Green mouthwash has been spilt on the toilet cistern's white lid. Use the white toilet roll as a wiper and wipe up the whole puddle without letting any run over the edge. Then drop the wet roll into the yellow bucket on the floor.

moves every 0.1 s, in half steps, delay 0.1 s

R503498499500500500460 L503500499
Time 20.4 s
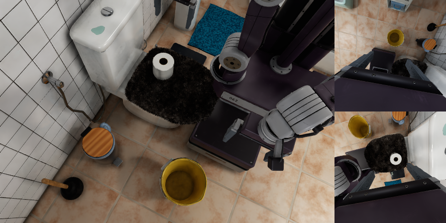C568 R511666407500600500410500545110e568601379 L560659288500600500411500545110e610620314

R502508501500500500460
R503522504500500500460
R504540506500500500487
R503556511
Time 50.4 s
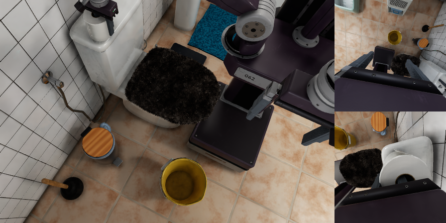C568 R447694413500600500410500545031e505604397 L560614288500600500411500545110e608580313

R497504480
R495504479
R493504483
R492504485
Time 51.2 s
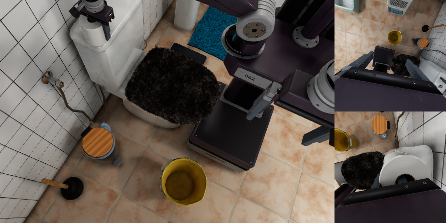C568 R443694408500600500410500544031e503607394 L560614288500600500411500545110e608580313

R488504496
R488504501
R489504503
R492504507
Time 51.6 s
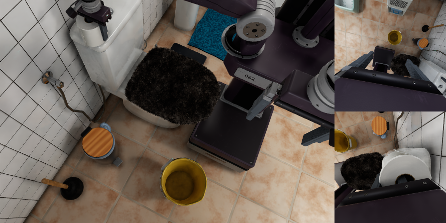C568 R441694408500600500410500544031e501612394 L560614288500600500411500545110e608580313

R494504508
R496504512
R497504514
R501504516
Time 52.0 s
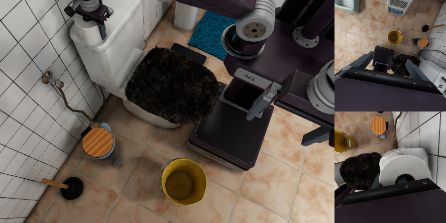C568 R439694410500600500410500545031e501616395 L560614288500600500411500545110e608580313

R504504518
R509504518
R515504514
R519504512
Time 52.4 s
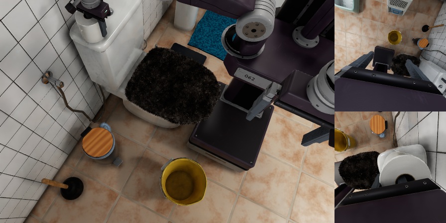C568 R441694413500600500410500545031e501614397 L560614288500600500411500545110e608580313

R519504507
R518504505
R516504504
R513504502
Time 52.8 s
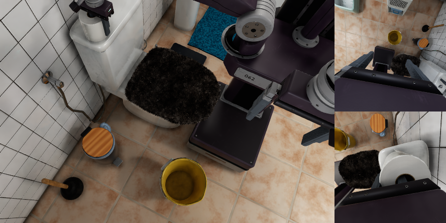C568 R443694414500600500411500545031e503609397 L560614288500600500411500545110e608580313

R509504500
hold
hold
hold
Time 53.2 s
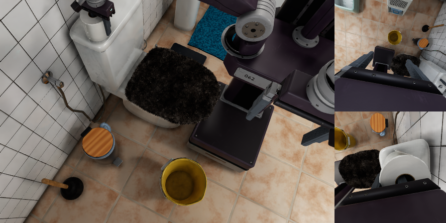C568 R444694414500600500411499545031e503608397 L560614288500600500411500545110e608580313

R505496498
R506486496
R504474493
R504466488
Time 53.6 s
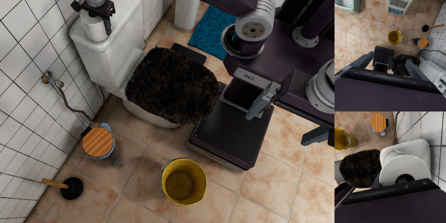C568 R444691413500600500410500545031e504606397 L560614288500600500411500545110e608580313

R506464471
R507464456
R508474450
R509486451
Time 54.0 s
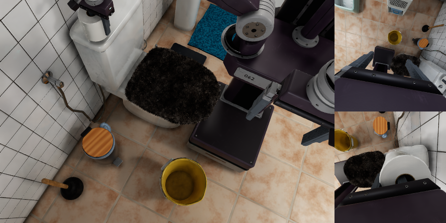C568 R445685405500600500411500545031e506599392 L560614288500600500411500545110e608580313

R510492449
R510494449
R511494447
R514494446
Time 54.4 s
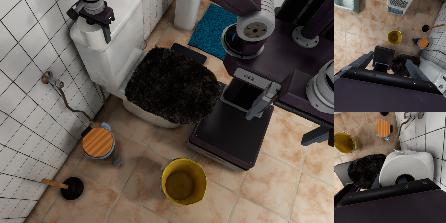C568 R447684394500600500410500545031e507595386 L560614288500600500411500545110e608580313

R515494445
R514496446
R511496452
R512496459
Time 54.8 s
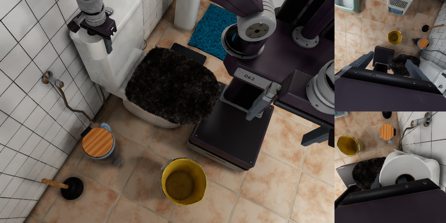C568 R449684383500600500410500545031e509591381 L560614287500600500411500545110e608580313

R511496470
R508496480
R506498488
hold
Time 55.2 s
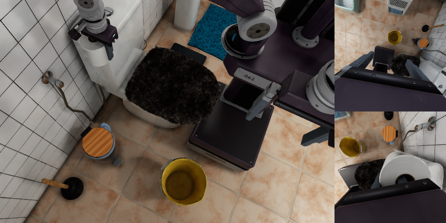C568 R451684378500600500410500545031e510590378 L560614287500600500411500545110e608580313

hold
hold
hold
hold
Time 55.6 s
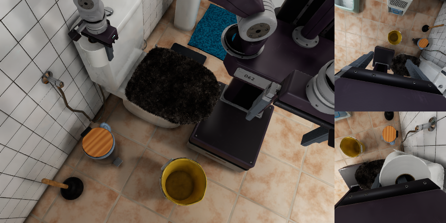C568 R451684378500600500410500545031e510590378 L560614288500600500411500545110e608580313

R504496502
hold
hold
hold
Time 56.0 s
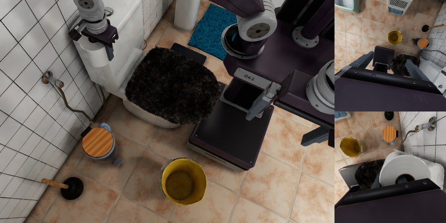C568 R451683378500600500410500545031e510590378 L560614288500600500411500545110e608580313

R505498491
R508500480
R512504468
R515506458
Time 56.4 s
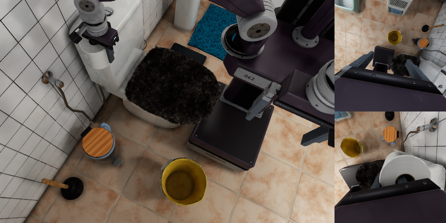C568 R452684374500600500410500545031e510589376 L560614288500600500411500545110e608580313

R518510447
R523514438
R528520431
R530528428
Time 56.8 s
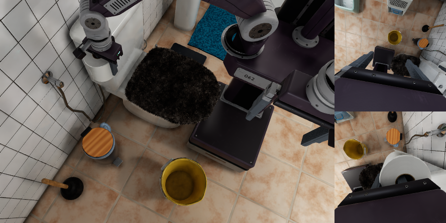C568 R457688361500600500411500545031e512588369 L560614287500600500411500545110e608580313

R534538430
R535544432
R535552435
R536558438
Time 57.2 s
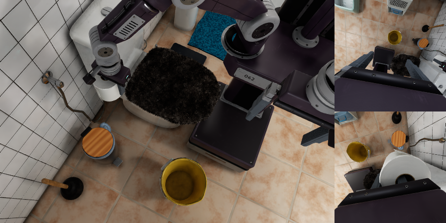C568 R464698346500600501410500545031e512591360 L560614287500600500411500545110e608580313

R535564440
R536568442
R539568446
R542566449
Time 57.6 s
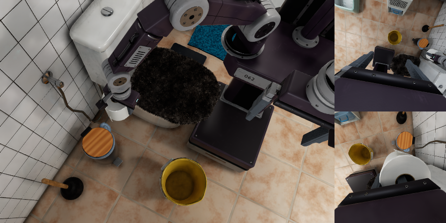C568 R471713333500600501411500545031e511599351 L560614287500600500411500545110e608580313

R543564450
R546562449
R549560453
R551562454
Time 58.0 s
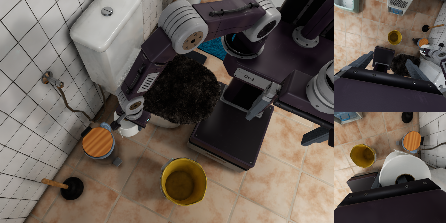C568 R481728322500600501411500545031e512607342 L560614287500600500411500545110e608580313

R551564454
R551564454
R551564457
R553564458
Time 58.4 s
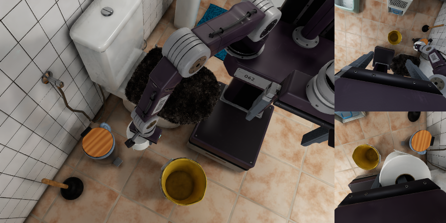C568 R492742312500600501410500545031e516619332 L560614287500600500411500545110e608580313

R555560458
R557558459
R559554459
R563550460
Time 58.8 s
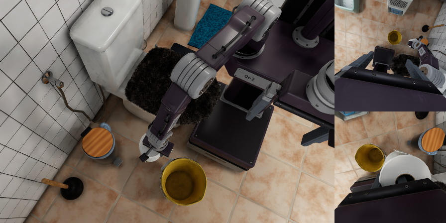C568 R504756303500600501410500545031e523630324 L560614287500600500411500545110e608580313

R566546459
R567544460
R570540460
R575536460
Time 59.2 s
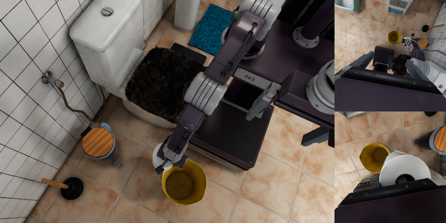C568 R518766295500600501411499545031e533640318 L560614287500600500411500545110e608580313

R576532458
R575530460
R571526462
R565522466
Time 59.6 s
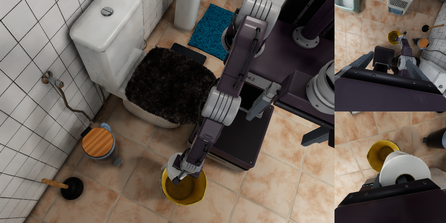C568 R534773286499600501410499545031e545649314 L560614287500600500411500545110e608580313

R556514470
R546510476
R534506482
R524504488
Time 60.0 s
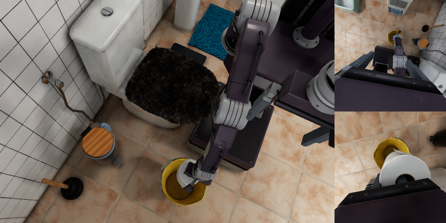C568 R544777281500600501411499545031e553654313 L560614287500600500411500545110e608580313

R514500494
hold
hold
hold
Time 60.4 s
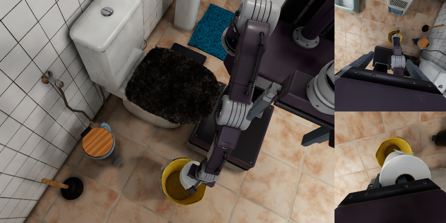C568 R546777280500600500410500545031e554655313 L560614287500600500411500545110e608580313

hold
R500498500
R498498499
hold
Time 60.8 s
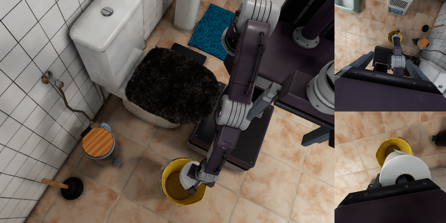C568 R545777280500600500410500545031e554655313 L560614287500600500411500545110e608580313

hold
hold
R502500501 L504502502
R502506501e500508500 L504508502e502506501
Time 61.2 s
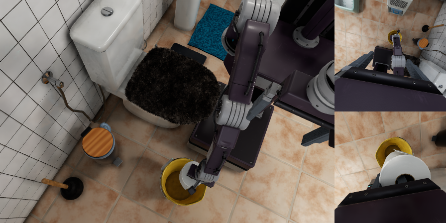C568 R545777280500600500410500545031e554655314 L560614287500600500411500545110e608579313

R500514500e500516500 L504514502e498520499
R500522500e498524499 L501524503e496530498
R500530500e500532500 L501532503e498536499
R500540500e500542500 L502540501e504536502
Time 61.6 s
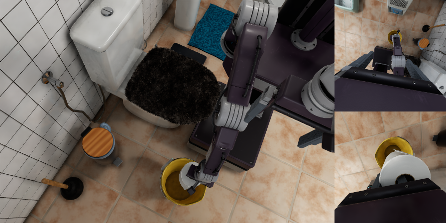C568 R545782280500600500410500545031e554661314 L560620287500600500411500545110e608585313

R500548500e500552504 L504548502e511530505
R502550501e502556505 L504552502e512528506
R501544503e501546503 L504546502e507534504
R500538500e500538500 L502538501e500542500
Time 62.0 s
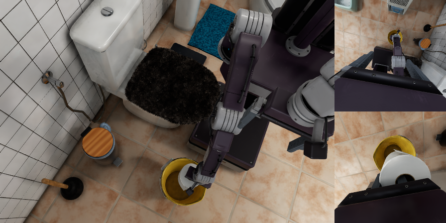C568 R545793280500600500410500545031e554672314 L560631287500600500411500545110e610591314

R500538500e500538500 L501538503e498542499
R500540500e500542500 L501540503e500540500
R502536501e500538500 L504538502e500542500
R502538501e500538500 L504538502e500542500
